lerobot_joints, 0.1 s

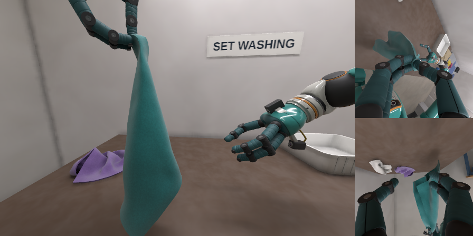R joints 86 64 -91 89 -23 45 4, 496 -92 166, -1 82 -57, -100 -2 0, 65, tips 0 -42 145, 12 40 147, -12 41 147. L joints 129 87 -96 120 -59 52 1, 424 133 392, 35 -51 -79, 45 -65 61, 0, tips 0 6 142, 12 -9 145, -12 -9 145. Torso joints 483. Base. Head 8 12. Camera 200 13 293, 97 14 -21, 14 -99 0
{"right_j1.pos": 85.7, "right_j2.pos": 64.1, "right_j3.pos": -90.9, "right_j4.pos": 89.2, "right_j5.pos": -23.4, "right_j6.pos": 44.7, "right_j7.pos": 3.9, "right_grip.pos": 52, "right_thumb_x.pos": 0.0, "right_thumb_y.pos": -41.7, "right_thumb_z.pos": 145.4, "right_index_x.pos": 11.5, "right_index_y.pos": 40.3, "right_index_z.pos": 146.9, "right_middle_x.pos": -11.5, "right_middle_y.pos": 40.7, "right_middle_z.pos": 147.0, "left_j1.pos": 129.2, "left_j2.pos": 86.6, "left_j3.pos": -96.3, "left_j4.pos": 120.2, "left_j5.pos": -59.2, "left_j6.pos": 52.4, "left_j7.pos": 1.5, "left_grip.pos": 0, "left_thumb_x.pos": 0.0, "left_thumb_y.pos": 6.1, "left_thumb_z.pos": 142.4, "left_index_x.pos": 11.5, "left_index_y.pos": -9.4, "left_index_z.pos": 145.4, "left_middle_x.pos": -11.5, "left_middle_y.pos": -8.7, "left_middle_z.pos": 145.5, "t1.pos": 483.5, "forward.pos": 0.0, "left.pos": 0.0, "turn_left.pos": 0.0, "pan.pos": 8.1, "tilt.pos": 12.0}

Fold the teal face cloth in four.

{"right_j1.pos": 85.7, "right_j2.pos": 64.1, "right_j3.pos": -90.9, "right_j4.pos": 89.2, "right_j5.pos": -23.4, "right_j6.pos": 44.7, "right_j7.pos": 3.9, "right_grip.pos": 52, "right_thumb_x.pos": 0.0, "right_thumb_y.pos": -42.0, "right_thumb_z.pos": 145.4, "right_index_x.pos": 11.5, "right_index_y.pos": 41.2, "right_index_z.pos": 146.9, "right_middle_x.pos": -11.5, "right_middle_y.pos": 41.1, "right_middle_z.pos": 147.0, "left_j1.pos": 126.2, "left_j2.pos": 86.3, "left_j3.pos": -94.1, "left_j4.pos": 117.2, "left_j5.pos": -53.5, "left_j6.pos": 54.1, "left_j7.pos": -10.0, "left_grip.pos": 0, "left_thumb_x.pos": 0.0, "left_thumb_y.pos": -9.2, "left_thumb_z.pos": 134.3, "left_index_x.pos": 11.5, "left_index_y.pos": 5.5, "left_index_z.pos": 138.5, "left_middle_x.pos": -11.5, "left_middle_y.pos": 5.1, "left_middle_z.pos": 139.2, "t1.pos": 483.5, "forward.pos": 0.0, "left.pos": 0.1, "turn_left.pos": 0.0, "pan.pos": 8.1, "tilt.pos": 12.1}
